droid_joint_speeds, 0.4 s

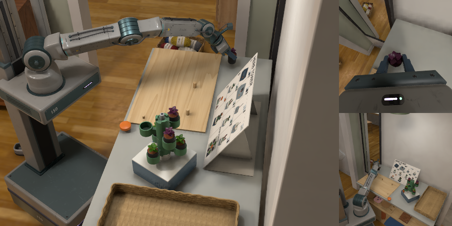R joints -44 78 31 37 -44 33 19, 571 688 69, 38 51 -78, 80 -60 0, 38. Torso joints 505. Camera 1448 -886 1399, -45 56 -69, 80 60 -3

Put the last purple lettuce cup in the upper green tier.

[0.01, -0.05, 0.00, 0.03, 0.01, 0.02, 0.00, 0.72, 0.000]
